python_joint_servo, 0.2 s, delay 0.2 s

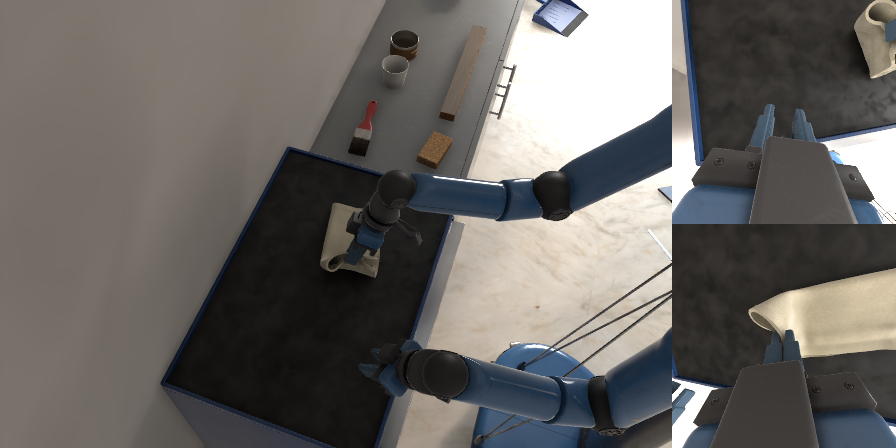R joints -23 37 68 6 -83 14, 664 61 1050, 30 25 -92, 19 -96 -19, 6. L joints 17 2 115 21 -85 -31, 546 276 1053, 59 -19 -79, -31 -95 0, 28. Torso joints 815. Camera 456 708 2212, 19 -51 -84, -94 -35 0
right.servo_j([-0.406, 0.642, 1.186, 0.108, -1.444, 0.251])
right.gripper.move(0.006)
left.servo_j([0.298, 0.039, 2.003, 0.366, -1.479, -0.540])
left.gripper.move(0.028)
torso.move(0.815)

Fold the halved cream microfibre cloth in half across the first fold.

right.servo_j([-0.187, 0.604, 1.256, 0.417, -1.485, 0.131])
right.gripper.move(0.004)
left.servo_j([0.298, 0.039, 2.003, 0.365, -1.479, -0.540])
